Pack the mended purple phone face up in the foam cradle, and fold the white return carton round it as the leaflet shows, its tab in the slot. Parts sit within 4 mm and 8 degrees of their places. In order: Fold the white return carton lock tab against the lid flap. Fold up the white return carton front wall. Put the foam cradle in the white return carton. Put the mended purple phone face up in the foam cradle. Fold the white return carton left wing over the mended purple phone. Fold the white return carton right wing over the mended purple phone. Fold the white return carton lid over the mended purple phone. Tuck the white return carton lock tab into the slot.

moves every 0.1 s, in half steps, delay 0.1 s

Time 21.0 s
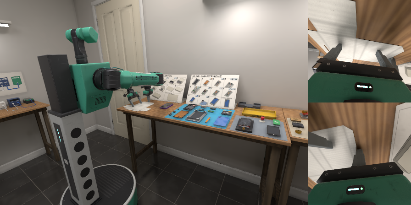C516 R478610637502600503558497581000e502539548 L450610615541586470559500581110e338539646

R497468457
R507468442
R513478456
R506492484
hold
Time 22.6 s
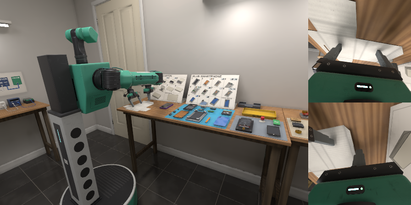C516 R478606638500600500558500581000e501537548 L450610615542586470559500581110e339539646

R493502488
R493502488
R495504489
R497504491
R497504493
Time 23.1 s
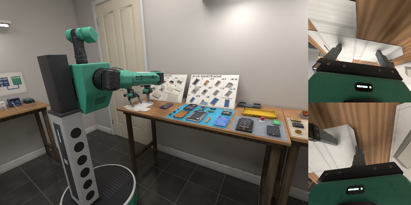C516 R477606635500600501558499581000e503537547 L450610615542586470559500581110e339539646

hold
hold
hold
hold
R501506498
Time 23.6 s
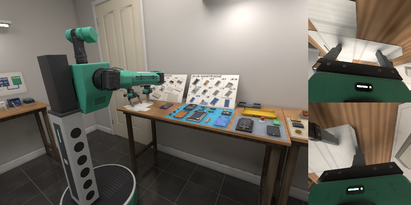C516 R476606635500600501558499581000e504538546 L450610615542586470559500581110e339539646

R499510497
R500514500
R500518500
R500520500
R498520499
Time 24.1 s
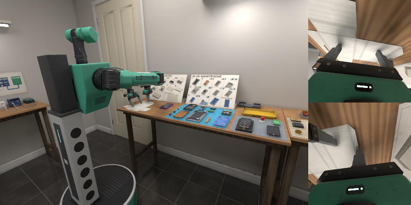C516 R477608635500600501558499581000e503539547 L450610615542586470558500581110e339539646

R500518500
R502514501
hold
R503502499
R502482497
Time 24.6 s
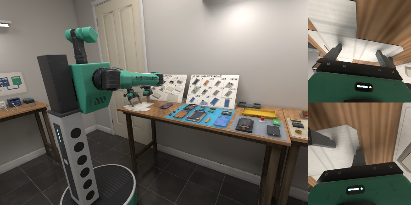C516 R477611635500600500558499581000e502540547 L450610615542586470558500581110e339539646

R502460489
R507452468
R508458452
R507476464
hold
